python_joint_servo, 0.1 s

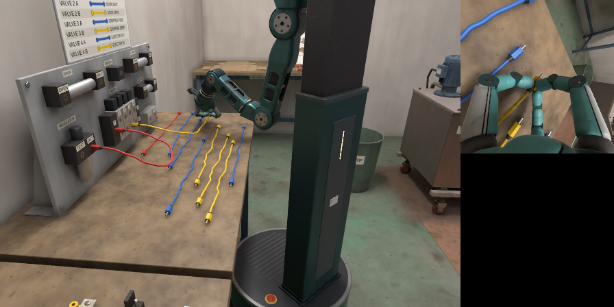R joints -20 6 121 -3 -89 115, 493 46 841, 43 -50 -75, -41 -85 33, 9, tips 0 -16 137, 6 3 135, -14 8 136. Torso joints 610. Base. Camera -690 864 1290, 71 -56 -42, -62 -78 -2
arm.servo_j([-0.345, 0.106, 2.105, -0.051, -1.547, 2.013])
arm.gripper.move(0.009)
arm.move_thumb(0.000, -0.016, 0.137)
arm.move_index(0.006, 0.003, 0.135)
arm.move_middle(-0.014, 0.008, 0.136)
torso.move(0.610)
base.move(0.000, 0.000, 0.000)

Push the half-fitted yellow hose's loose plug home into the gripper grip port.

arm.servo_j([-0.346, 0.113, 2.123, -0.038, -1.571, 1.995])
arm.gripper.move(0.000)
arm.move_thumb(0.000, -0.009, 0.132)
arm.move_index(0.005, 0.002, 0.135)
arm.move_middle(-0.006, 0.000, 0.129)
